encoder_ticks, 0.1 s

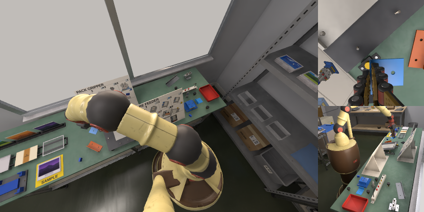R joints -63 32 26 76 -6 36 0, 370 620 150, 13 12 -98, -92 39 -7, 2. Torso joints 260. Base. Camera 39 191 952, 47 -7 -88, -13 -99 1
1336,2408,2345,2917,1981,2458,2044,2,260,0,0,2048

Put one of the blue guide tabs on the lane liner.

1338,2387,2358,2938,1954,2450,2172,0,260,0,0,2048
